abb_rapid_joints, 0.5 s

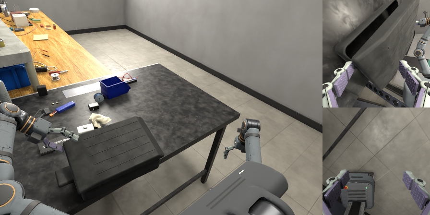R joints 57 0 59 0 -116 0, 641 -216 740, 0 0 -100, 0 -100 0, 106. L joints -1 102 60 149 -104 -16, 413 532 931, 19 -71 -67, 2 -68 73, 93. Torso joints 473. Camera -96 154 1542, 81 5 -59, 12 -99 8
T_ROB_R: MoveAbsJ [56.9,0.1,58.8,0.0,-115.6,-0.1], vmax, fine, tool0;
T_ROB_R: g_MoveTo 106.0;
T_ROB_L: MoveAbsJ [-1.4,101.8,59.8,148.5,-103.7,-15.7], vmax, fine, tool0;
T_ROB_L: g_MoveTo 92.5;
Set_torso [472.5];

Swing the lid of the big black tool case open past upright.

T_ROB_L: MoveAbsJ [10.5,107.9,72.3,139.1,-109.2,-19.1], vmax, fine, tool0;
T_ROB_L: g_MoveTo 92.2;
